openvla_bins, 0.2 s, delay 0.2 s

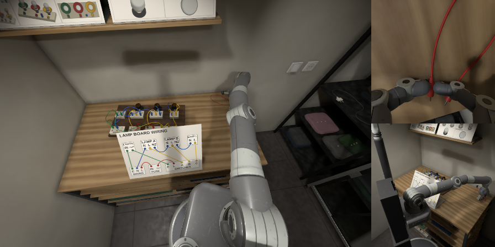R 354 -143 1160, 0 49 87, 18 -86 48, 4, tips 0 -17 158, 30 121 160, 0 10 158, -30 121 160. Base. Head 16 55. Camera 876, 0 -57 -82

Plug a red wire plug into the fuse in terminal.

126 120 111 128 129 129 0 128 126 130 128 129 128 128 132 131 128 129 128 128 128 128 128 128
